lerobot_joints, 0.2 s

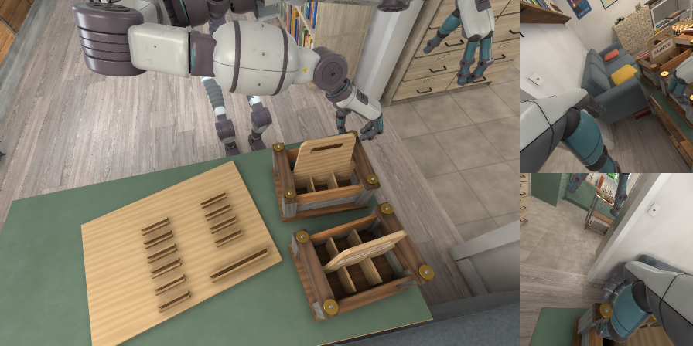R joints 148 13 -110 98 88 -40 36, 709 234 914, 0 0 -100, 58 82 0, 41, tips 21 27 154, 34 88 154, 9 89 154. L joints 83 72 -13 110 72 -93 24, 679 499 1046, 0 1 -100, -100 -1 0, 119, tips 21 14 152, 30 -130 154, 6 -130 154. Torso joints 280. Camera 1088 -155 1523, -49 11 -86, 34 94 -7
{"right_j1.pos": 148.1, "right_j2.pos": 12.8, "right_j3.pos": -110.2, "right_j4.pos": 98.2, "right_j5.pos": 88.4, "right_j6.pos": -40.3, "right_j7.pos": 36.3, "right_grip.pos": 35, "right_thumb_x.pos": 21.4, "right_thumb_y.pos": 26.8, "right_thumb_z.pos": 153.6, "right_index_x.pos": 33.6, "right_index_y.pos": 88.3, "right_index_z.pos": 154.4, "right_middle_x.pos": 8.9, "right_middle_y.pos": 88.9, "right_middle_z.pos": 153.9, "left_j1.pos": 82.9, "left_j2.pos": 71.7, "left_j3.pos": -13.3, "left_j4.pos": 110.5, "left_j5.pos": 71.5, "left_j6.pos": -93.5, "left_j7.pos": 23.6, "left_grip.pos": 100, "left_thumb_x.pos": 21.4, "left_thumb_y.pos": 13.5, "left_thumb_z.pos": 151.9, "left_index_x.pos": 29.9, "left_index_y.pos": -129.6, "left_index_z.pos": 153.6, "left_middle_x.pos": 5.8, "left_middle_y.pos": -130.1, "left_middle_z.pos": 154.5, "t1.pos": 279.7}

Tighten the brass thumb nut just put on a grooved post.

{"right_j1.pos": 143.4, "right_j2.pos": 14.6, "right_j3.pos": -105.5, "right_j4.pos": 95.2, "right_j5.pos": 97.4, "right_j6.pos": -41.2, "right_j7.pos": 14.5, "right_grip.pos": 34, "right_thumb_x.pos": 21.6, "right_thumb_y.pos": 26.9, "right_thumb_z.pos": 153.6, "right_index_x.pos": 33.6, "right_index_y.pos": 88.6, "right_index_z.pos": 154.6, "right_middle_x.pos": 9.0, "right_middle_y.pos": 88.6, "right_middle_z.pos": 154.0, "left_j1.pos": 83.0, "left_j2.pos": 71.6, "left_j3.pos": -13.4, "left_j4.pos": 110.4, "left_j5.pos": 71.5, "left_j6.pos": -93.5, "left_j7.pos": 23.6, "left_grip.pos": 100, "left_thumb_x.pos": 21.4, "left_thumb_y.pos": 13.5, "left_thumb_z.pos": 151.9, "left_index_x.pos": 29.9, "left_index_y.pos": -129.6, "left_index_z.pos": 153.6, "left_middle_x.pos": 5.8, "left_middle_y.pos": -130.1, "left_middle_z.pos": 154.5, "t1.pos": 279.6}
